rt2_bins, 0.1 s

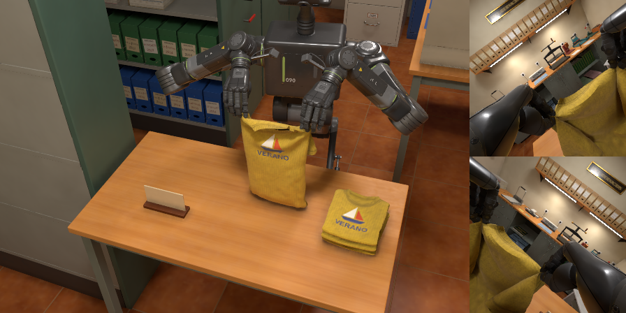R 472 -136 374, 37 8 -93, 93 2 37, 0, tips 16 38 124, 22 49 125, 4 49 125, -13 47 122, -28 49 109. L 507 57 375, 32 -19 -93, -88 31 -37, 0, tips 14 -36 125, 23 -49 125, 4 -52 126, -13 -47 122, -28 -49 110. Base. Camera 1717 157 1260, -75 -20 -64, -22 98 -5

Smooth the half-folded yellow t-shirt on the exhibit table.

0 128 128 131 128 128 128 255 128 128 128 128 128 128 128 128 128 128 128 128 128 128 128 128 128 132 128 128 128 255 128 128 128 128 128 128 128 128 128 128 128 128 128 128 128 128 128 128
